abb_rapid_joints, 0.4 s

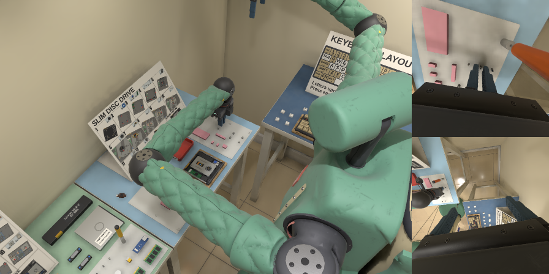R joints -27 88 54 105 95 -116 14, 543 -718 1225, 0 0 -100, 0 -100 0, 110. L joints 78 -12 -98 85 -102 84 -88, 548 -410 827, 0 0 -100, -12 -99 0, 10. Torso joints 670. Camera 174 535 1978, 27 -57 -78, -90 -44 0
T_ROB_R: MoveAbsJ [-27.0,87.6,54.0,104.9,94.7,-116.4,14.4], vmax, fine, tool0;
T_ROB_R: g_MoveTo 110.0;
T_ROB_L: MoveAbsJ [77.6,-12.2,-97.8,84.9,-102.2,83.6,-88.1], vmax, fine, tool0;
T_ROB_L: g_MoveTo 10.0;
Set_torso [669.6];

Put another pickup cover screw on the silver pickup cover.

T_ROB_L: MoveAbsJ [77.6,-12.2,-97.8,84.8,-102.1,83.6,-88.2], vmax, fine, tool0;
T_ROB_L: g_MoveTo 0.0;
